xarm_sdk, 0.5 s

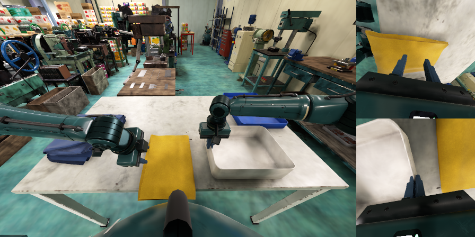R 441 -141 72, 0 0 -100, 0 100 0, 3. L 371 125 113, 34 -18 -93, 94 0 34, 44. Base. Head 0 40. Camera 114 0 503, 77 0 -64, 0 -100 0
right.set_servo_cartesian([441.0, -141.2, 72.1, -179.8, -0.1, -179.9])
right.set_gripper_position(20)
left.set_servo_cartesian([371.0, 124.9, 113.1, 159.8, 9.6, 86.7])
left.set_gripper_position(341)
base.move(0.0, 0.0, 0.0)
head.move(-0.1, 39.9)

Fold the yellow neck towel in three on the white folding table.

right.set_servo_cartesian([442.5, -91.1, 71.1, -179.7, -0.1, -179.7])
right.set_gripper_position(3)
left.set_servo_cartesian([371.0, 124.9, 112.9, 159.8, 9.6, 86.7])
base.move(0.1, 0.0, 0.0)
head.move(0.1, 39.9)
